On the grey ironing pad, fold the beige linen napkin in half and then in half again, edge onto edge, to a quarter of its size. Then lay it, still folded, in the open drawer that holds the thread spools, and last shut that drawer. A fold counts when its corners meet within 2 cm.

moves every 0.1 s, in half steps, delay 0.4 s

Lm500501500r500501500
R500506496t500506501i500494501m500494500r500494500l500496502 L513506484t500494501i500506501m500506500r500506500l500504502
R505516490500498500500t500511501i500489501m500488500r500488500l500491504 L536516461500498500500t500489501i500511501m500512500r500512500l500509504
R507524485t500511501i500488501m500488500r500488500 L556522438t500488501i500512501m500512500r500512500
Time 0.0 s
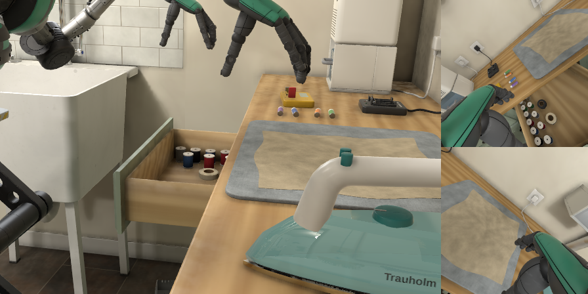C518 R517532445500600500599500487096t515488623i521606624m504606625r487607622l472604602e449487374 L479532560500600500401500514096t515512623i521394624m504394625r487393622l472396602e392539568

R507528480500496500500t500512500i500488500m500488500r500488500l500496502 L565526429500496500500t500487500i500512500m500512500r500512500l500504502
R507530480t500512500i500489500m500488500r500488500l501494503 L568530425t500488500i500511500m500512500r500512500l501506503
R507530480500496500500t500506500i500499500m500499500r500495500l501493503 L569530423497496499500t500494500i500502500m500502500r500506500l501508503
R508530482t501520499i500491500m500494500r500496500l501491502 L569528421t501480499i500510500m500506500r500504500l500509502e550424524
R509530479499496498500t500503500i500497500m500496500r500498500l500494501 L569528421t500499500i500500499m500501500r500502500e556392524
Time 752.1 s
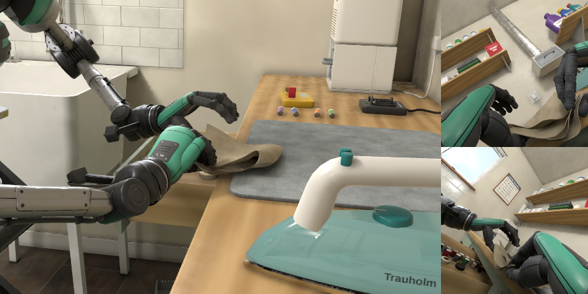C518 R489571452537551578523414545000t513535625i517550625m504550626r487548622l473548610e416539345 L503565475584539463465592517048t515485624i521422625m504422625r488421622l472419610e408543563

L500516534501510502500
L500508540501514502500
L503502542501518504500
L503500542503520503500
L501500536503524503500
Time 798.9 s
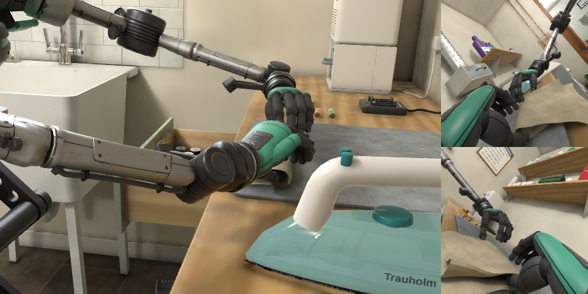C518 R526567437546565561540424551021t515528625i521565625m504565625r487566622l473567609e432525350 L532563466506575434496566575042t518484625i521427625m504427625r488426622l472425609e455526539

R503500497 L485482533
Rt497495500 L483484523
Rt498497500
Rt498498500
Rt499499500
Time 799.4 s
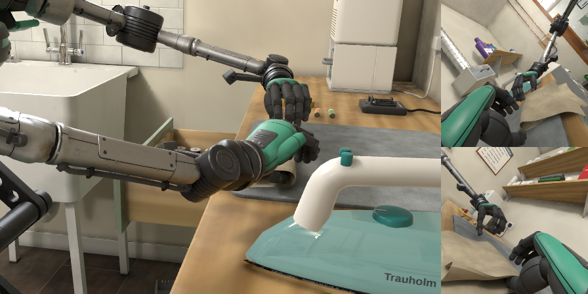C518 R528566436546565561541424551025t514525625i521565625m504565625r487566622l473567609e433524351 L531560475506575434496567575038t515480624i521427625m504427625r488426622l472425609e453525543

L500500500
R502500499t501505500i500496500m500495500r500494500l500495500
R504498499t502506500
R505496496t502506500i500496500m500495500r500494500l500496500
R505494496t501505500i500496500m500495500r500494500l500496500e507486502
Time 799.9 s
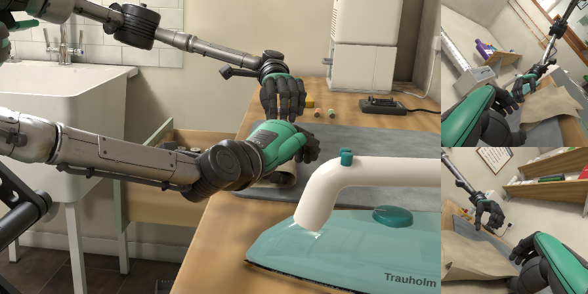C518 R528566436546565561541424551024t513525624i521565625m504565625r487566622l473567609e433524351 L529559477506575434496567575038t515480624i521427625m504427625r488426622l472425609e451523547

R505496496t500505500i500496500m500495500r500494500l500496500e507486502
R503498497t500505500i500496500m500495500r500494500l500496500e504492500
R499504496t500505500i500496500m500495500r500494500l500495500
R497504497t500505500i500496500m500495500r501494500l500495500
R497504497t500505500i500495500m500495500r501495499l500495500
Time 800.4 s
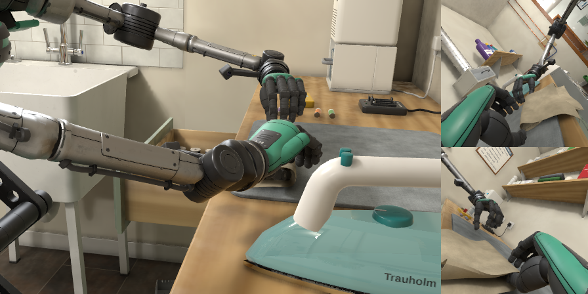C518 R529566435546565560540424551010t515533625i521559625m504557625r487557622l472561609e434523351 L529559477506575434496567575038t515480624i521427625m504427625r488426622l472425609e451523547

Rt500506500i500495500m500494500l500495500
Rt500507499i500494499l500495500
Rt500507499i500493498
Rt500511496m501495497
Rt501519493i499490496m501493496
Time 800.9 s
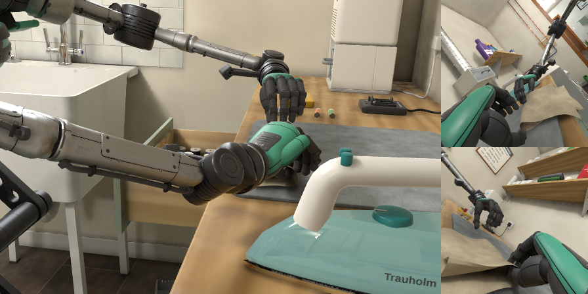C518 R529566434546565560541424551000t515538625i521554626m504551626r488548622l472554609e434522351 L529559477506575434496567575038t515480624i521427625m504427625r488426622l472425609e451524547

Rt501525489i498486494m501492495
Rt501525490
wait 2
R499500498
R500500494
R499500492
R500498489
R500498489
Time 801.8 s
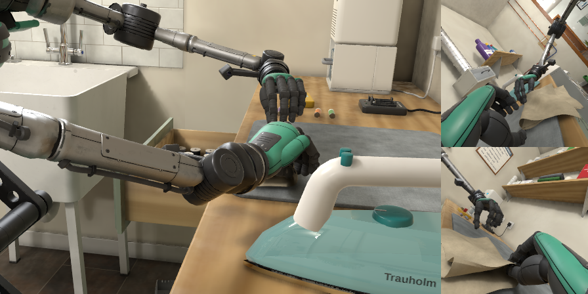C518 R529567434546565560541424551000t516540625i521553626m503549626r488547621l472549609e434522351 L529559477506575434496567575038t515480624i521427625m504427625r488426622l472425609e451524547

R500500487
R500500487
R500500489
R499500492
R499500492
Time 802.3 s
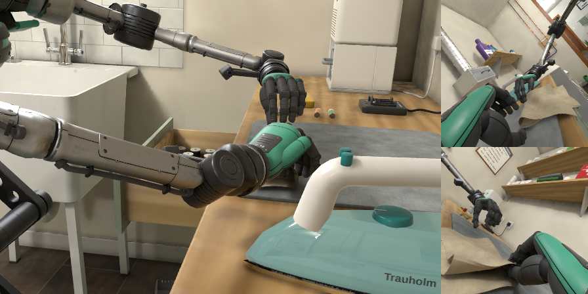C518 R529566432546565560540424551000t516540625i521553626m503549626r488547621l472549609e434521350 L529559477506575434496567575038t515480624i521427625m504427625r488426622l472425609e451524547

hold
hold
R499500498
hold
hold
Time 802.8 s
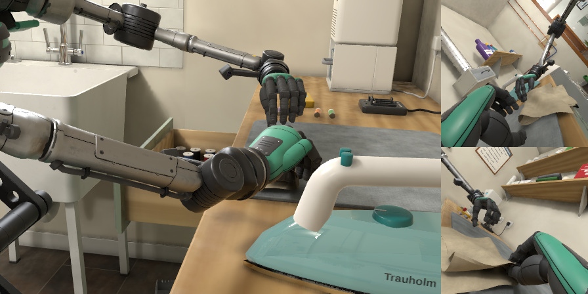C518 R529567430546565560541424551000t516540625i521553626m503549626r488547621l472549609e433521349 L529559477506575434496567575038t515480624i521427625m504427625r488426622l472425609e451524547

hold
R501496502t501521492i499488496m502494497r499501501l500501500
R501496504t500508496i500497498m501503498r499508501l499506501
R501496504t499494498i500508499m501513500r499517502l501511501
R501496504t499489499i499510498m500515500r500512500l500517500
R503494503t499487500i499512499m500512500r501508499l500512500
R501494504t500493501i500506500r501504499l500506499
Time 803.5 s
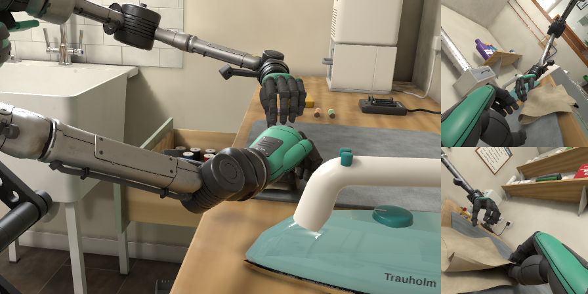C518 R529566429546565560541424551000t516540625i521553626m503549626r488548622l472549609e433521349 L529559477506575434496567575038t515480624i521427625m504427625r488426622l472425609e451524547

R501496504m500501500l500502499
R501496502
R499496496l500501500
R494498489
R487500482
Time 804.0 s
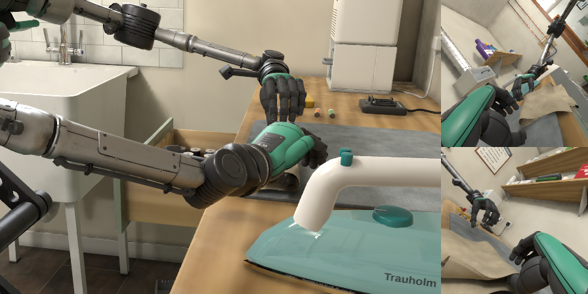C518 R529565430546565560541424551021t515529624i521565625m504565625r488563622l472566610e433520349 L529559477506575434496567575038t515480624i521427625m504427625r488426622l472425609e451524547

R482500475
R481498471
R479496472
R478490474
R479486478
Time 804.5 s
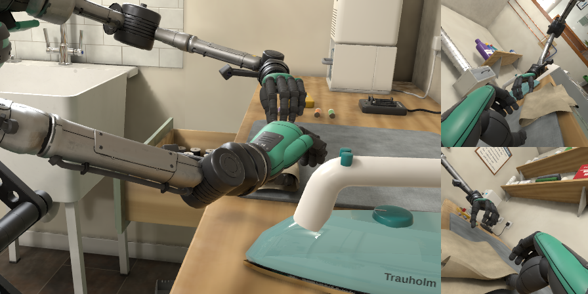C518 R528565428546565560541424551021t515529625i521565625m504565626r488565622l472568609e432520348 L529559477506575434496567575038t515480624i521427625m504427625r488426622l472425609e451524547

R487490488
R494496496
hold
hold
R491490504489492506500t500497500i500503501m500503500r500503500l500503500e510458498
